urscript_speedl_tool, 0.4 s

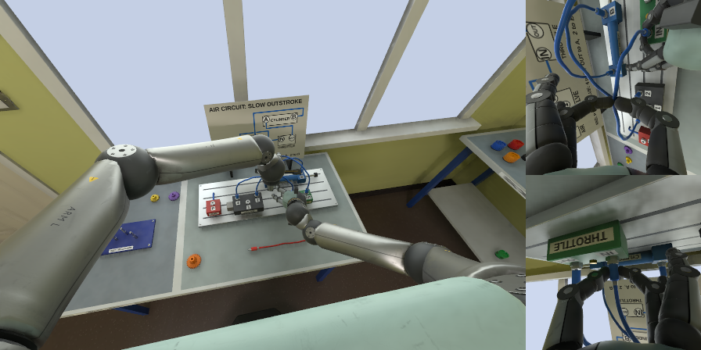R 129 768 507, 7 63 78, -99 -1 10, 6, tips 0 -12 143, 23 81 144, 0 12 145, -23 77 145. L 33 638 504, 4 83 56, -7 56 -83, 0, tips 0 11 129, 23 -82 143, 0 -7 131, -23 -82 143. Base. Camera 844, 0 79 62, 100 0 0

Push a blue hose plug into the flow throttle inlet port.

speedl(in_tool([-0.018, 0.000, -0.014, 0.00, 0.00, 0.00]), a=5) # right
rq_move(255) # right
set_thumb([0.000, 0.000, 0.000]) # right
set_index([0.000, 0.000, 0.000]) # right
set_middle([0.000, 0.000, 0.000]) # right
set_ring([0.000, 0.000, 0.000]) # right
speedl(in_tool([0.000, -0.001, 0.001, 0.00, 0.00, 0.00]), a=5) # left
rq_move(254) # left
set_thumb([0.000, 0.000, 0.000]) # left
set_index([0.000, 0.000, 0.000]) # left
set_middle([0.000, 0.000, 0.000]) # left
set_ring([0.000, 0.000, 0.000]) # left
set_base([0.000, 0.000, 0.000])
